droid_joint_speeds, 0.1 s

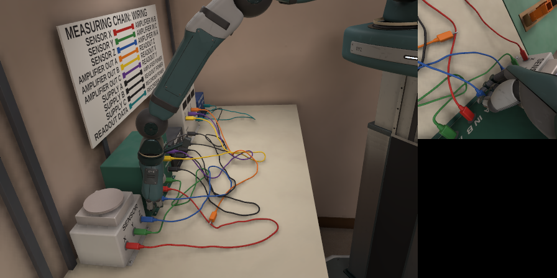R joints 19 85 58 26 -83, 627 -227 52, -12 -59 -80, 46 68 -57, 8, tips 20 39 124, 25 61 125, 4 61 125. Torso joints 848. Base. Camera 751 502 567, -34 -83 -44, -91 41 -9

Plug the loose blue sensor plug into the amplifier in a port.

[-0.05, -0.03, 0.22, -0.19, 0.05, 1.00, 0.000, 0.000, 0.000, 0.000, 0.000, 0.000, 0.000, 0.000, 0.000, 0.000, 0.000, 0.000, 0.00]
